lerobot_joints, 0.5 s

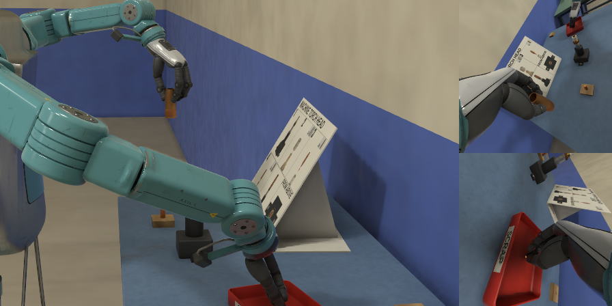R joints 74 58 -93 76 122 -34 -95, 560 -327 34, 40 -7 -91, 17 99 0, 6, tips 15 37 124, 24 56 124, 6 60 125. L joints 131 86 -113 119 100 -62 -4, 425 335 279, 1 0 -100, -79 61 0, 18, tips 15 -30 124, 25 -63 125, 5 -62 124. Torso joints 328. Base. Camera 303 -1497 545, 14 97 -22, 99 -14 2
{"right_j1.pos": 73.8, "right_j2.pos": 57.6, "right_j3.pos": -92.7, "right_j4.pos": 76.1, "right_j5.pos": 122.3, "right_j6.pos": -34.2, "right_j7.pos": -94.7, "right_grip.pos": 6, "right_thumb_x.pos": 14.7, "right_thumb_y.pos": 36.8, "right_thumb_z.pos": 124.0, "right_index_x.pos": 23.7, "right_index_y.pos": 55.9, "right_index_z.pos": 124.4, "right_middle_x.pos": 6.1, "right_middle_y.pos": 59.6, "right_middle_z.pos": 125.4, "left_j1.pos": 130.9, "left_j2.pos": 85.5, "left_j3.pos": -112.7, "left_j4.pos": 119.2, "left_j5.pos": 100.4, "left_j6.pos": -62.0, "left_j7.pos": -4.4, "left_grip.pos": 18, "left_thumb_x.pos": 15.5, "left_thumb_y.pos": -30.2, "left_thumb_z.pos": 123.9, "left_index_x.pos": 25.0, "left_index_y.pos": -63.3, "left_index_z.pos": 124.8, "left_middle_x.pos": 5.0, "left_middle_y.pos": -62.3, "left_middle_z.pos": 123.5, "t1.pos": 327.9, "forward.pos": 0.0, "left.pos": 0.0, "turn_left.pos": 0.0}

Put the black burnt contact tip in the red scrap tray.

{"right_j1.pos": 73.8, "right_j2.pos": 57.6, "right_j3.pos": -92.7, "right_j4.pos": 76.1, "right_j5.pos": 122.3, "right_j6.pos": -34.2, "right_j7.pos": -94.7, "right_grip.pos": 39, "right_thumb_x.pos": 14.7, "right_thumb_y.pos": 21.3, "right_thumb_z.pos": 124.5, "right_index_x.pos": 23.7, "right_index_y.pos": 72.6, "right_index_z.pos": 125.5, "right_middle_x.pos": 5.9, "right_middle_y.pos": 73.6, "right_middle_z.pos": 125.4, "left_j1.pos": 130.9, "left_j2.pos": 85.5, "left_j3.pos": -112.7, "left_j4.pos": 119.2, "left_j5.pos": 100.4, "left_j6.pos": -62.0, "left_j7.pos": -4.4, "left_grip.pos": 3, "left_thumb_x.pos": 18.7, "left_thumb_y.pos": -56.1, "left_thumb_z.pos": 113.9, "left_index_x.pos": 22.1, "left_index_y.pos": -49.4, "left_index_z.pos": 119.9, "left_middle_x.pos": 4.9, "left_middle_y.pos": -49.8, "left_middle_z.pos": 117.6, "t1.pos": 327.9, "forward.pos": 0.0, "left.pos": 0.0, "turn_left.pos": 0.0}
